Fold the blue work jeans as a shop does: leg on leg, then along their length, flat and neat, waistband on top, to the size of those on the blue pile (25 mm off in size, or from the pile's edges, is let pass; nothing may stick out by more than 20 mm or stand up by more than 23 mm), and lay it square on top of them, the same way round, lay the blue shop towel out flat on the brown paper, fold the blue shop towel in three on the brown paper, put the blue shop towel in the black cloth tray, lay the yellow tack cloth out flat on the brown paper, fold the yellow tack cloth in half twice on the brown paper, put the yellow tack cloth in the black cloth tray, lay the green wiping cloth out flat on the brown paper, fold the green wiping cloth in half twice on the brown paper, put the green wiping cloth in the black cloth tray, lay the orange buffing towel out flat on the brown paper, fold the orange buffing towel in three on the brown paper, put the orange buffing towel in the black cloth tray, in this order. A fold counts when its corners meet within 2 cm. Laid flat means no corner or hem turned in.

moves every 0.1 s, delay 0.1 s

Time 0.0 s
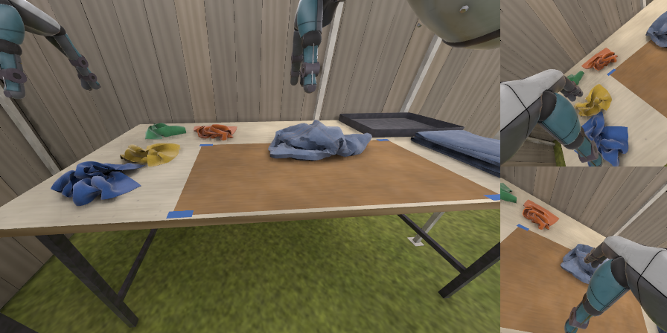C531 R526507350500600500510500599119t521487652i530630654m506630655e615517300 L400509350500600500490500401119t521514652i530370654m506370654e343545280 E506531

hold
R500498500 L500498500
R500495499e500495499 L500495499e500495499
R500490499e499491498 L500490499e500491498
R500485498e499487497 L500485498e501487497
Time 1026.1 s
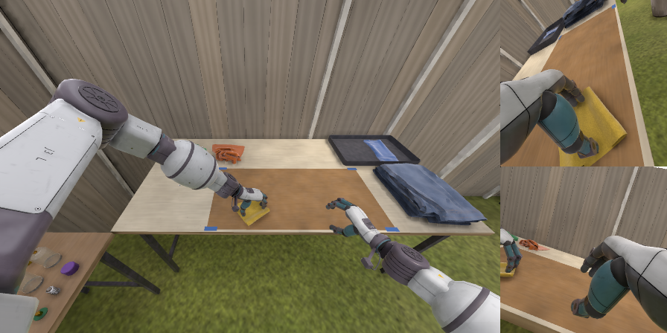C542 R585659348466577554500443582062t522517653i530599654m506600654e651605197 L503684374501600501411501455087t522496653i529388654m506388655e408544340 E500542

L500502502500486501500i501500500
L500502502500486501500
L499501502500486500500e491513496
L500502502500486500500e487519494
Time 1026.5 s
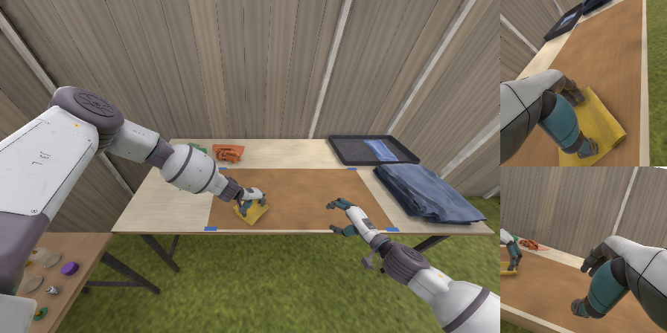C542 R585659348466577554500443582062t522517653i530599654m506600654e651605197 L503684376501600501422501437087t521496653i530388655m506388654e406547339 E500542

L499501503500486501500e486523493
L499502502500486501500e486525493
L499502502500486500500e487525493
L500502501500487500500
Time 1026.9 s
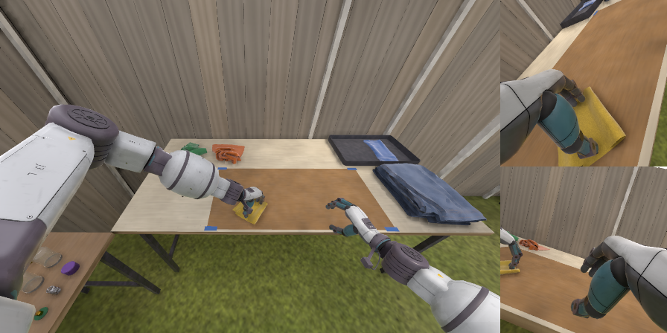C542 R585659348466577554500443582062t522517653i530599654m506600654e651605197 L503684377501600501437501422087t521496653i530388655m506388654e400556336 E500542

L499502502500487501500
L500502501500486501500
L500501501500486500500
L500501500500486500500
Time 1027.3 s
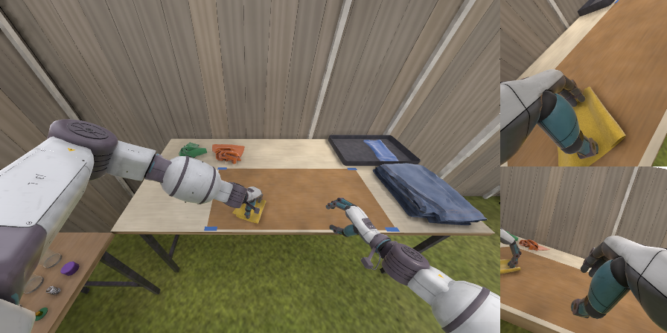C542 R585659348466577554500443582062t522517653i530599654m506600654e651605197 L503684377500600501454501411087t521496653i530388655m506388654e398563335 E500542

L500501500500486501500
L500501499500486501500
L500502499500486500500e507508501
L500502500500486500500
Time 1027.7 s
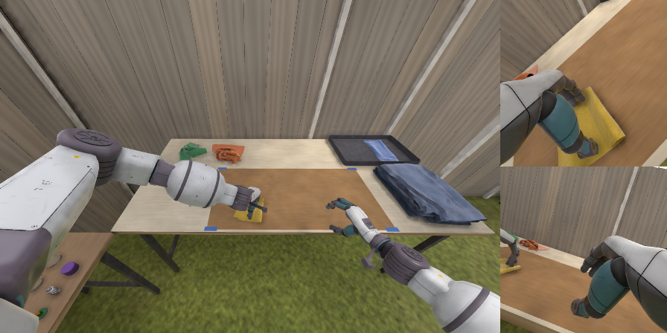C542 R585659348466577554500443582062t522517653i530599654m506600654e651605197 L503684377500600501473501404088t521496653i530388654m505388655e399568334 E500542

L500501500500486501500m501500500
L500501500499487501500
L500501500499487500500
L500502500500486500500i499500500m500501500e511508502
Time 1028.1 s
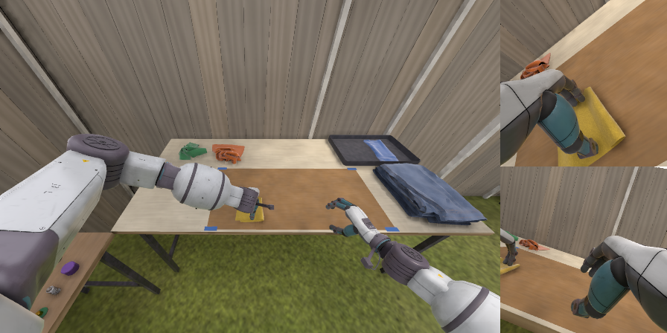C542 R585659348466577554500443582062t522517653i530599654m506600654e651605197 L502684377500600501493501400088t521496653i530388654m506388654e401571335 E500542

L500502499500486501500
L500501499500486501500m499501500
L501501500500486500500
L500501500500486500500e511507502
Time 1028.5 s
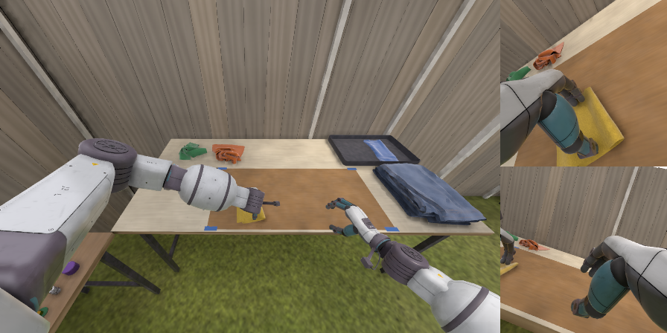C542 R585659348466577554500443582062t522517653i530599654m506600654e651605197 L502684378500600501514501401088t521496653i529388654m506388654e405575335 E500542

L500501500500487501500
L500501500499487501500
L501501500499486500500i501500501
L500501500500486500500
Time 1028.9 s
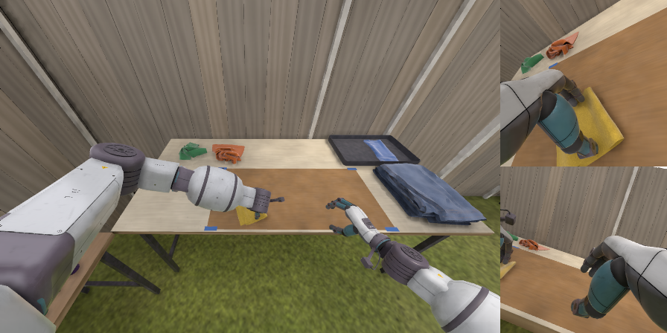C542 R585659348466577554500443582062t522517653i530599654m506600654e651605197 L502684378500600501534501406087t521496653i529388654m506388654e410578336 E500542

L500501500500487501500e512507502
L500502500500487501500
L500501500500486500500m499501501
L500501500499486500500i500499499
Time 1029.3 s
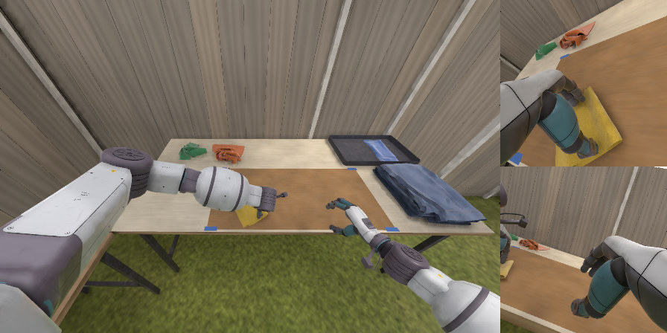C542 R585659348466577554500443582062t522517653i530599654m506600654e651605197 L503684377499600501552502415088t521496653i530388655m506388654e414582336 E500542

L500501500499486500500e512506501
L500502500500486500500m500501500e515499504
L500502500500487500500
L500502500499487500500
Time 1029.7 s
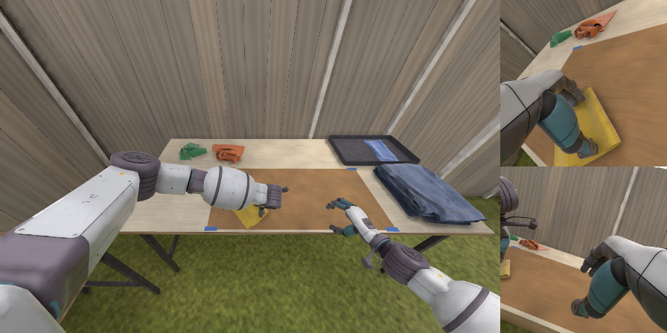C542 R585659348466577554500443582062t522517653i530599654m506600654e651605197 L503684378500600502569501428088t521496653i530388655m505388655e419584336 E500542

L500501500499486500500i500501500
L500501500500486500500e511507500
L500502500500487500500
L501501500499487500500
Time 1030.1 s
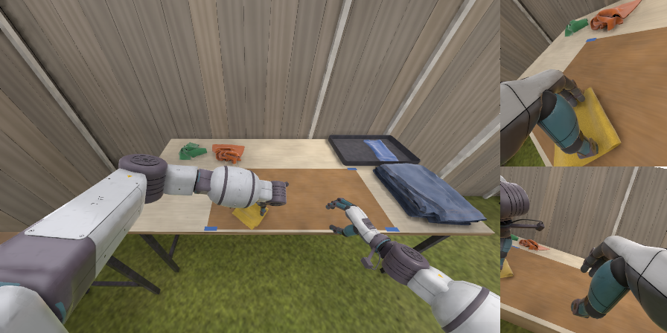C542 R585659348466577554500443582062t522517653i530599654m506600654e651605197 L502684377499600501582502443087t521496653i530388654m506389655e423587336 E500542

L501501500499486500500
L500502500500486500500
L500501500500486500500
L500501500500487500500e508506499
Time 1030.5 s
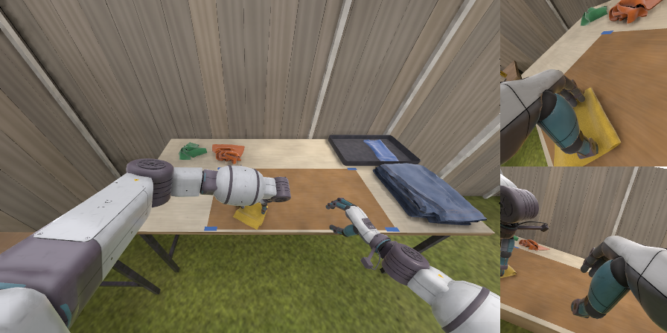C542 R585659348466577554500443582062t522517653i530599654m506600654e651605197 L502684377499600501592502461087t521496653i530389654m506389655e427591335 E500542

L500502501500487500500
L500501500500486499500m500499500
L500501500500486499500
L500502500500488500500
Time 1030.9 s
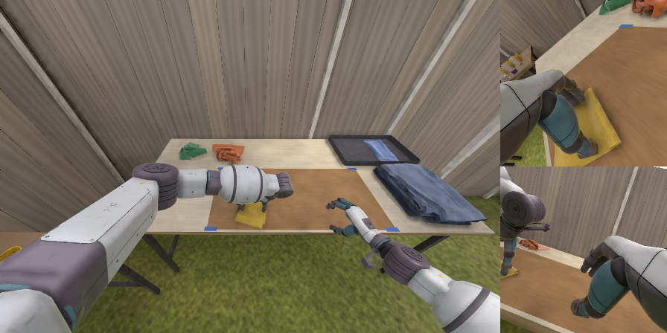C542 R585659347466577554500443582062t522517653i530599654m506600654e651605197 L502684377499600501598501481087t521496653i530389654m506389655e430594334 E500542

L500502500500492500500
hold
hold
L500501496i499500500m500501500
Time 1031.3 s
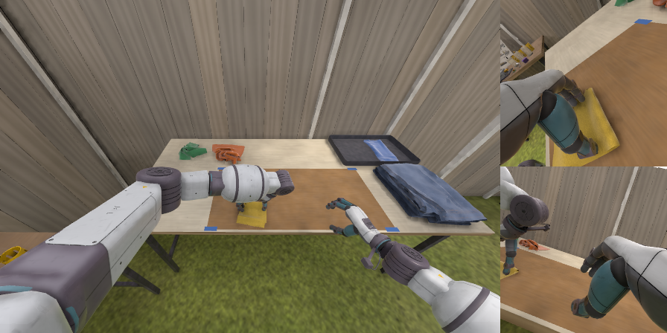C542 R585659348466577554500443582062t522517653i530599654m506600654e651605197 L502684377499600500600501493088t521496653i530389654m506388654e432597334 E500542

L500501492t501499500e497499500
L500501490
L501501489
L500501489
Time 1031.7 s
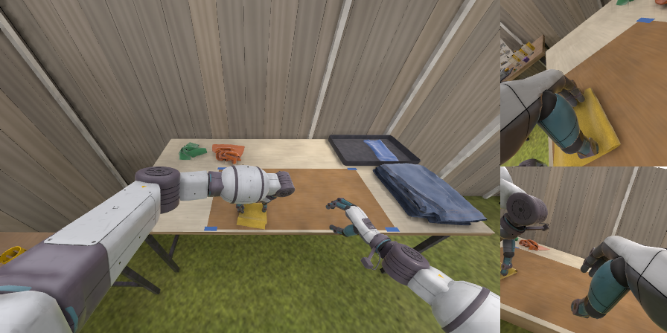C542 R585659348466577554500443582062t522517653i530599654m506600654e651605197 L502684374499600501600501493087t522496653i529388654m506388654e431596333 E500542

L500501490
L500501490m499500501
L500501490i501500501
L500501490t499500501
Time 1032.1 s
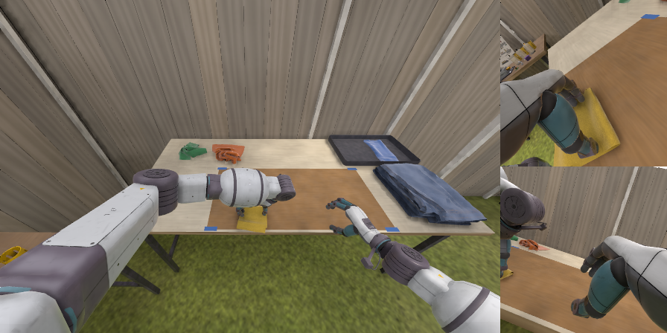C542 R585659348466577554500443582062t522517653i530599654m506600654e651605197 L502684370499600501600501493087t522495653i529388654m506388654e430598333 E500542

L500502490t499500500
L500502494i500500499
Li500497499
Lt500496501i500501500m500502500
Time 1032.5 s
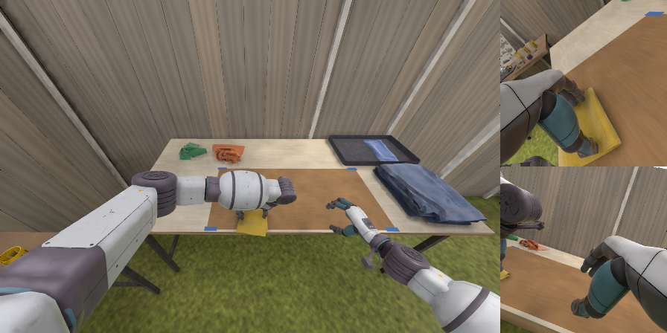C542 R585659348466577554500443582062t522517653i530599654m506600654e651605197 L502684366499600501600501493087t522496653i530388655m506388655e429599332 E500542

Lt500493500i500503500m500504499
Lt500495500i500503500
Lt500497500i500501500m500502500
Lt500498500i500501500m500502500
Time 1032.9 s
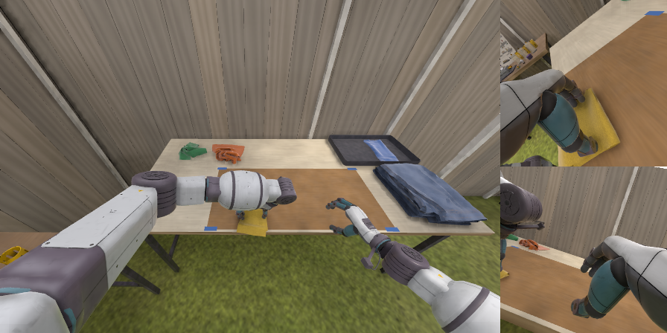C542 R585659348466577554500443582062t522517653i530599654m506600654e651605197 L502684366499600500600501493081t522492653i530390655m506391654e428599332 E500542

hold
Lt500499500
L500491500500502500500t500492500i500505500m500504500e498492503
L500475500500504500500t501483499i500511500m500507500e495480509
L499468500501506500500t501473497i500517499m500510499e494467513
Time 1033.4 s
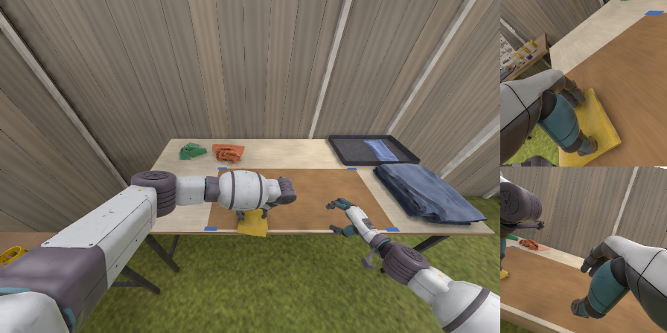C542 R585659347466577554500443582062t522517653i530599654m506600654e651605197 L502683366499600500600501492078t522490653i530391655m506393654e428598332 E500542

L497475498501510501500t501475497i500517499m500511499
L495483496502513501500t499507501i500499500m500500501e489478507
L492491494503515501500t499509502i500499501m500499501
L492493495504517501500t499516502i500493501m500498501
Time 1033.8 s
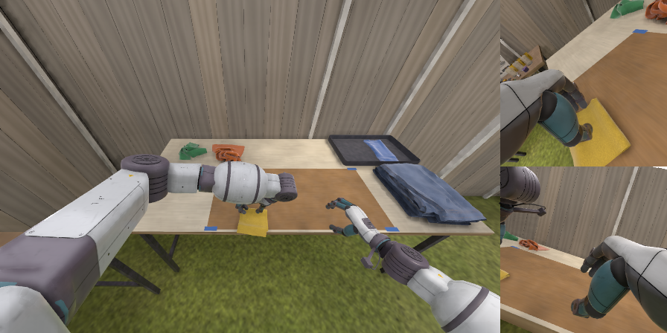C542 R585659348466577554500443582062t522517653i530599654m506600654e651605197 L501672365498600503597502478040t522466651i530408654m506403654e424586337 E500542

L492493494504517502500t500508500i500497500
L492494494504517502500e486483501
L492495493504517501500
L492493494505516501500t500501500
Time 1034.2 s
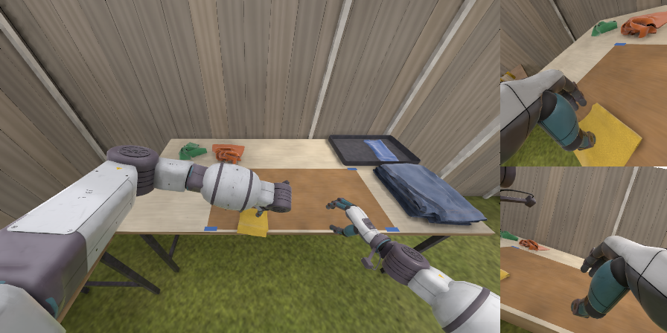C542 R585659347466577554500443582062t522517653i530599654m506600654e651605197 L498669363498599510588507454061t521482653i530401655m506401654e418580337 E500542

L492495493504516501500
L491495495504517501500
L491495494504517501500
L491495494505517501500
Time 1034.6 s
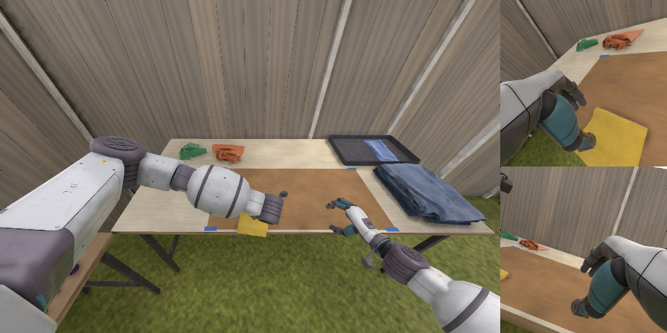C542 R585659348466577554500442582062t522517653i530599654m506600654e651605197 L494666361500598517573512433062t521483653i530401655m506401654e410573337 E500542

L492494494505517501500
L492494494504517501500
L492495494504516501500
L491495493504516500500
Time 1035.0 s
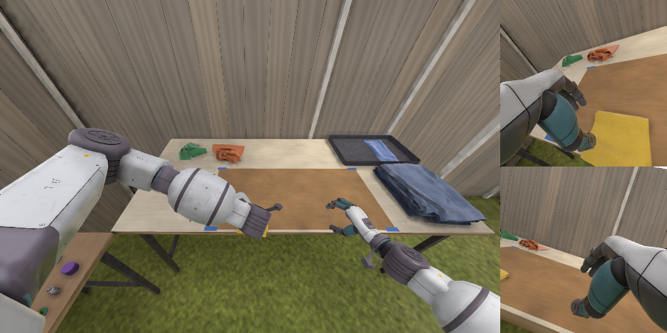C542 R585659348466577554500442582062t522517653i530599654m506600654e651605197 L491663358503597524553519417062t521483653i530401655m506401654e402567336 E500542

L491495493504517500500e470497487
L490497490506516499500e463509480
L489502485508515496500e459518474
L489504482509514493500e457521470
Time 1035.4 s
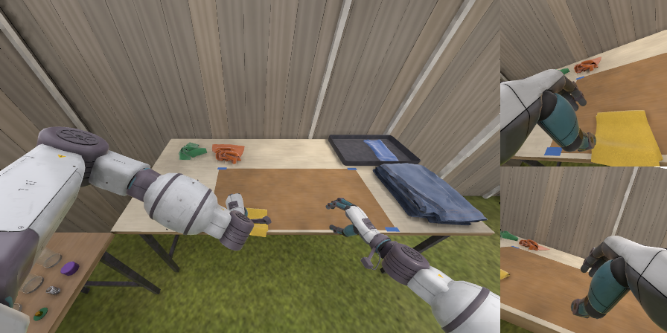C542 R585659348466577554500443582062t522517653i530599654m506600654e651605197 L487661355509595529531525408062t521483653i530401655m506401654e390566330 E500542

L489505482509514493500e457521466
L489504483509514493500e457520463
L489503483509514493500e458517459
L489505482509514492500e459517457
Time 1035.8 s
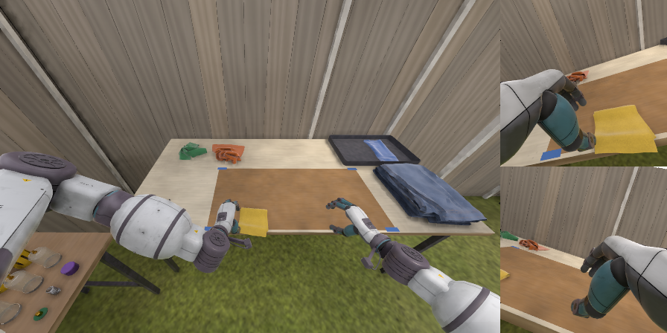C542 R585659348466577554500442582062t522517653i530599654m506600654e651605197 L483662348524589538514536408062t521483653i530401655m506401654e372574317 E500542

L489504483510514492500e462514455
L491506486507510494500
L496502494503505497500e487504482
hold
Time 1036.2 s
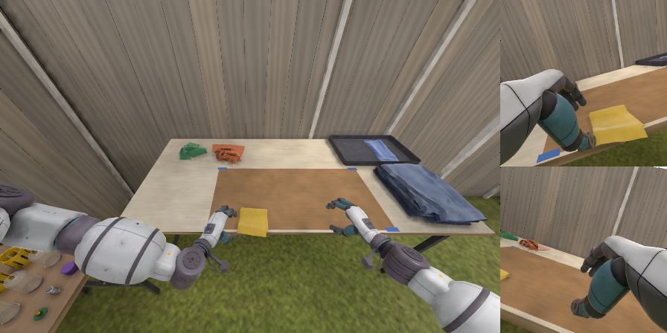C542 R585658348466577554500442582062t522517653i530599654m506600654e651605197 L480663341539581543500547412062t521483653i530401655m506401654e358579301 E500542

hold
hold
hold
L498500500
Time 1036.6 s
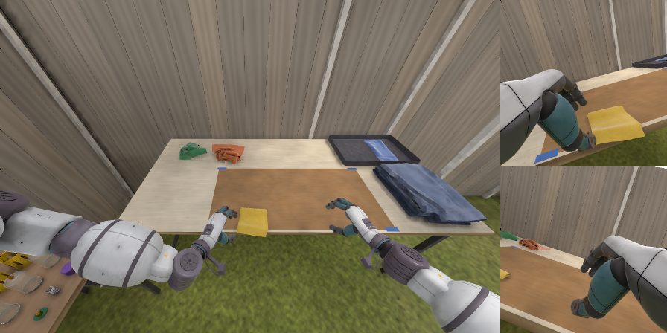C542 R585659348466577554500443582062t522517653i530599654m506600654e651605197 L480664340541581543499547412062t521483653i530401655m506401654e356580299 E500542

L497500501
hold
hold
hold
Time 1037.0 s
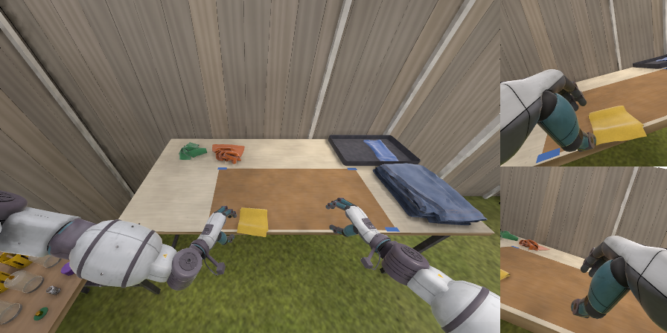C542 R585659348466577554500443582062t522517653i530599654m506600654e651605197 L479664341541581543500547412062t521483653i530401655m506401654e356579299 E500542

Le497505494
Le493513484
Le490519478
L500500499e491520476
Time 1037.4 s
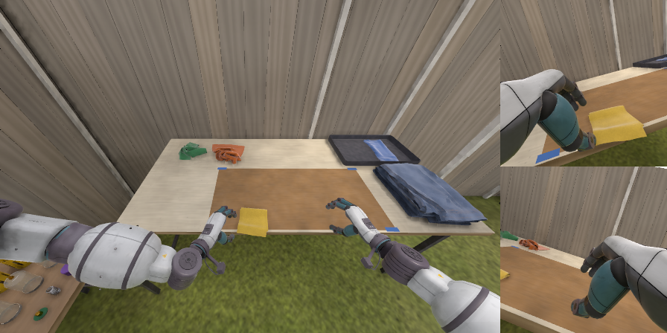C542 R585659348466577554500443582062t522517653i530599654m506600654e651605197 L479664341540581542499547412062t521483653i530401655m506401654e354582295 E500542

Le492519475
Le493517476
Le494518476
Le495518477
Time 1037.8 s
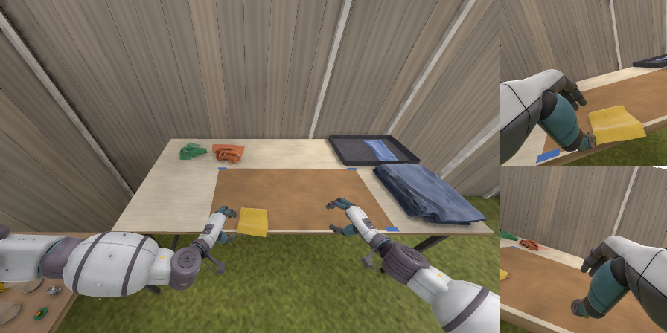C542 R585659348466577554500443582062t522517653i530599654m506600654e651605197 L479664341540581542499546411062t521483653i530401655m506401654e351590285 E500542

Le496517477
Le497517477
Le497517478
Le498517478
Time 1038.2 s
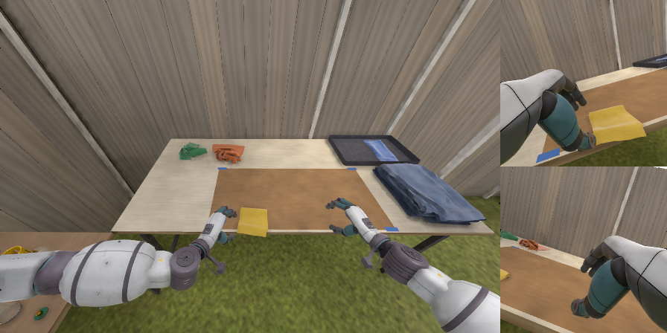C542 R585659348466577554500443582062t522517653i530599654m506600654e651605197 L479664341540581542499546411062t521483653i530401655m506401654e349597276 E500542

Le499517478
Le500516478
Le501517478
Le502517478
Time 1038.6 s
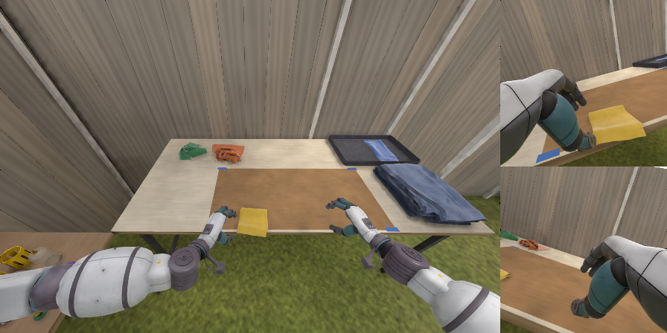C542 R585659348466577554500443582062t522517653i530599654m506600654e651605197 L479664341540581542499546411062t521483653i530401655m506401654e348604266 E500542

Le503517478
Le503516478
Le504516478
Le505517477
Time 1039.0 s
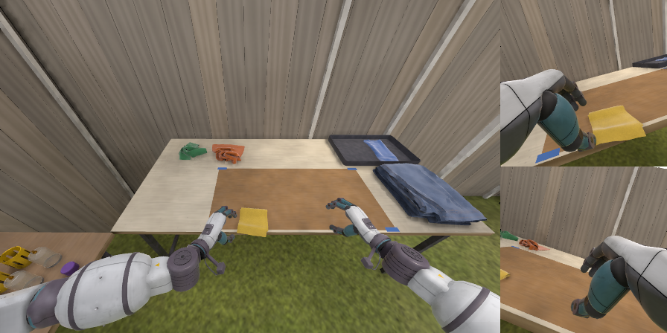C542 R585659348466577554500443582062t522517653i530599654m506600654e651605197 L479664341541581542499547411062t521483653i530401655m506401654e349611257 E500542

Le506517476
Le507517476
Le509518476
Le510518476
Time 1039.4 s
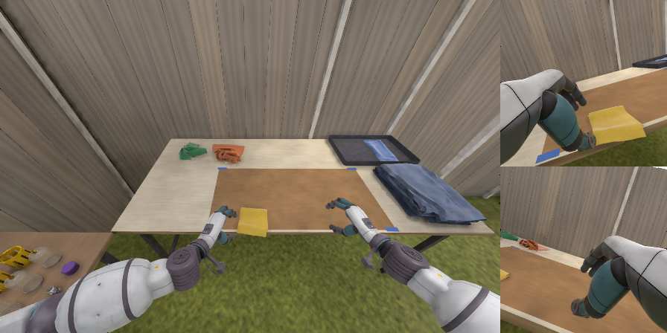C542 R585659348466577554500443582062t522517653i530599654m506600654e651605197 L479664341541581542499547412062t521483653i530401655m506401654e352619247 E500542

Le511518476
Le512518475
Le514518474
Le515518475
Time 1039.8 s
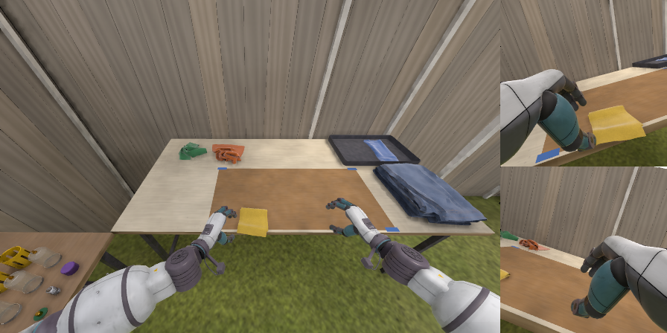C542 R585659347466577554500443582062t522517653i530599654m506600654e651605197 L479664341541581542499546411062t521483653i530401655m506401654e356626237 E500542

Le516518475
Le518518474
Le519517475
Le520517475
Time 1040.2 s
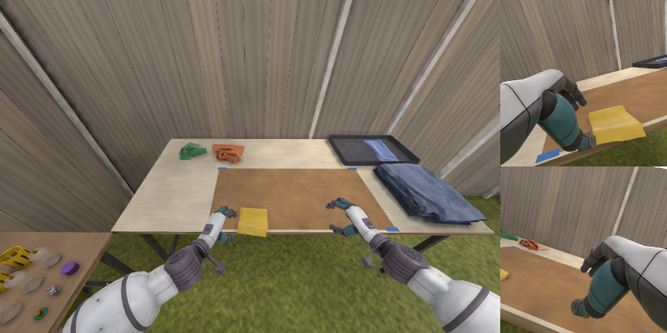C542 R585659348466577554500442582062t522517653i530599654m506600654e651605197 L479664341541581542499547412062t521483653i530401655m506401654e363634226 E500542

Le522517475
Le523517476
Le523516477
Le524515478
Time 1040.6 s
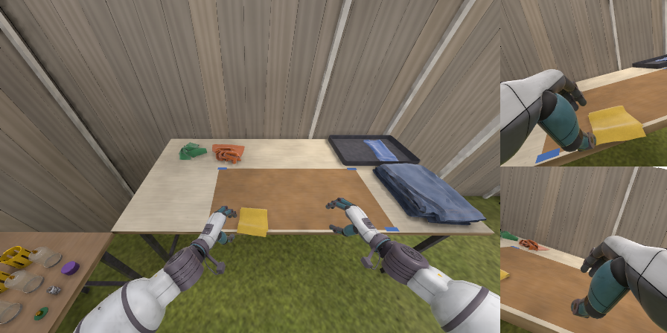C542 R585659348466577554500443582062t522517653i530599654m506600654e651605197 L479664341541581542499547412062t521483653i530401655m506401654e372641216 E500542

Le525514479
Le526513479
Le526513480
hold
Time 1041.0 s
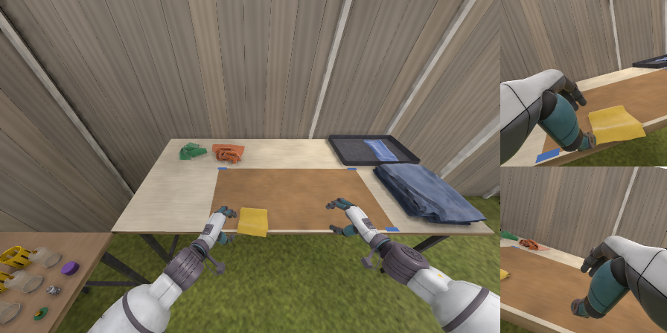C542 R585659348466577554500443582062t522517653i530599654m506600654e651605197 L479664341541581542499547412062t521483653i530401655m506401654e383647207 E500542

hold
hold
hold
hold
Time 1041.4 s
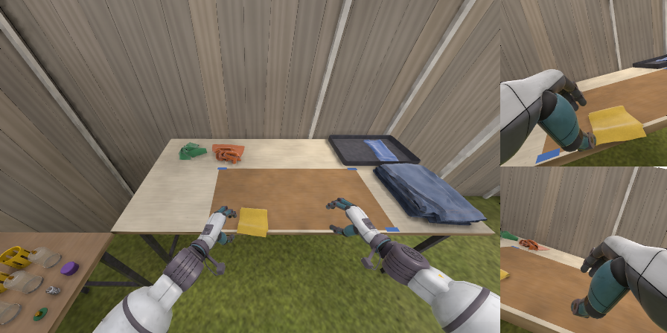C542 R585659347466577554500443582062t522517653i530599654m506600654e651605197 L479663341541581543499547412062t521483653i530401655m506401654e386648204 E500542

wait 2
Re495507496
Re491511493 Le503501497
Re491511493
Re491510494
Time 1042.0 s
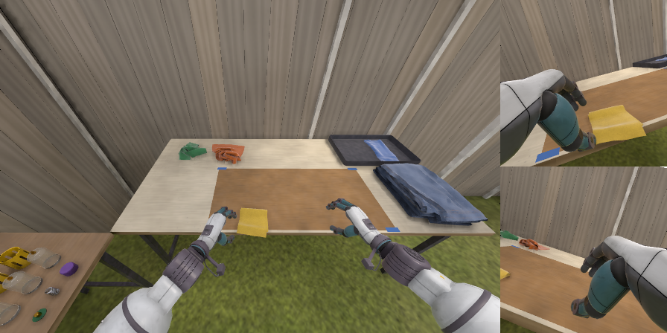C542 R585659347466577554500443582062t522517653i530599654m506600654e649607195 L479664340541581542500547412062t521483653i530401655m506401654e387648203 E500542

Re491510494
Re491510494
Re492510495
Re491510495
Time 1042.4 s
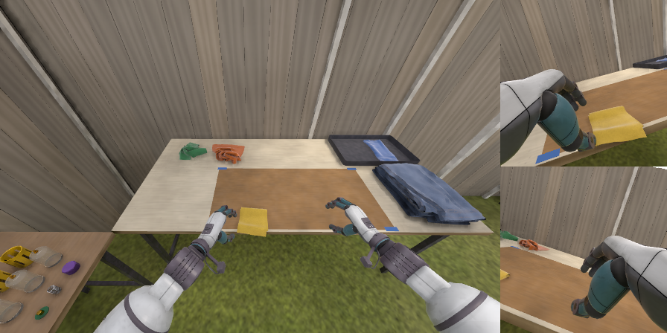C542 R585659348466577554500443582062t522517653i530599654m506600654e645612194 L479664341541581543500547412062t521483653i530401655m506401654e387649204 E500542

Re491510495
Re490511495
Re489512494
Re488512495
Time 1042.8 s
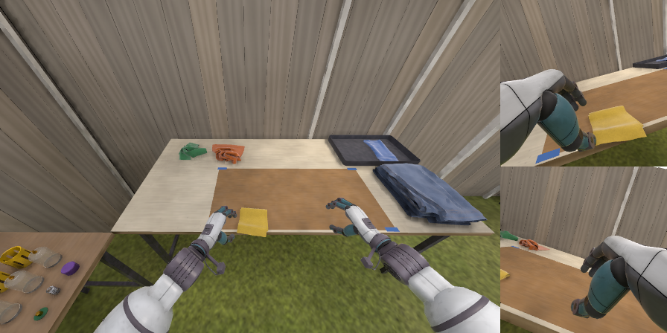C542 R585659347466577554500443582062t522517653i530599654m506600654e641616190 L479664340541581542500547411062t521483653i530401655m506401654e387649203 E500542

Re487513494
R491504495502500500500 L500503498501500500500
R479511488503500501500 L499506496503500500500
R472511484505500501500 L499505495505500500500
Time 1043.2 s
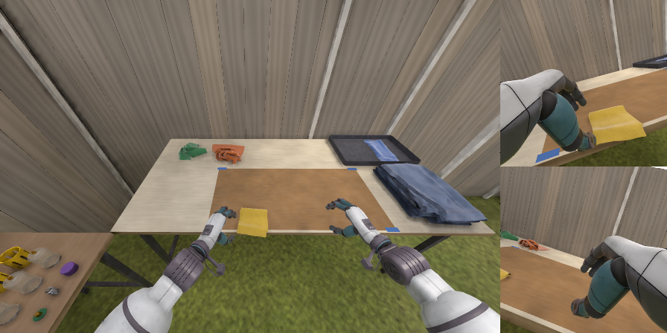C542 R583659346466577555500442581062t522517653i530599654m506600654e635622187 L479664340541581543499547412062t521483653i530401655m506401654e387649202 E500542

R471512482506499500500 L499506494505500500500
R471513483505499500500 L499507495505500500500
R471514484505499501500 L500507496505500500500
R471513484505499501500 L500508495505500500500
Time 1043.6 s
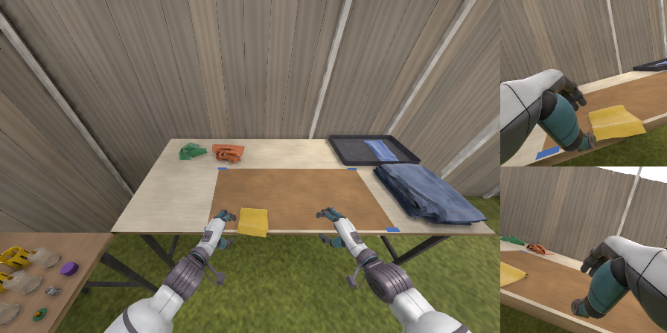C542 R571664339465572560500436577062t522517653i530599654m506600654e623630179 L479666338541577549499554416062t521483653i530401655m506401654e391649195 E500542

R471513484505499501500 L500507495505500500500
R471512484505499501500 L500507495505499500500
R471512484505500501500 L499507496505499500500
R471513485504500501500 L500507495504500500500
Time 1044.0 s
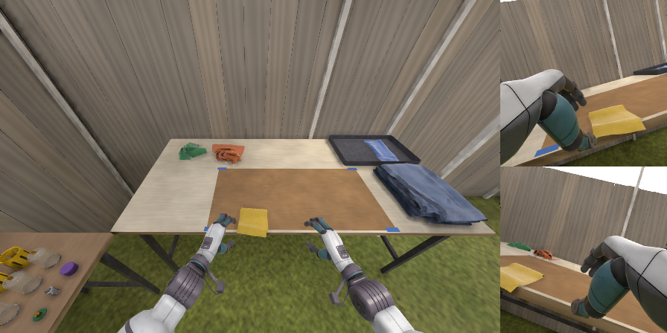C542 R558670333464567565500430571062t522517653i530599654m506600654e612635172 L479669336540573555500560420062t521483653i530401655m506401654e397649188 E500542

R471513486504499501500 L500507495504500500500
R471515492504499501500 L500507495505500499500
R471518498503499501500 L500508495506500500500
R471519502503499500500 L500509495505500500500
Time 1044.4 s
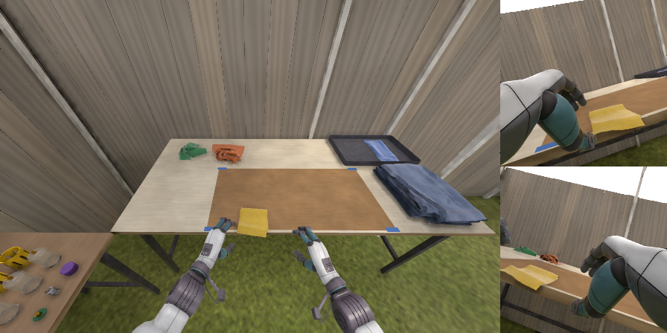C542 R545675327463562570500425566062t522517653i530599654m506600654e600639167 L479672334541569560500565424062t521483653i530401655m506401654e404649181 E500542

R471519503503500500500 L500509495505500500500
R471519503502500500500 L500510494505500500500
R471518503502500500500 L500509494505500500500
R472518502502500500500 L500509494506500500500
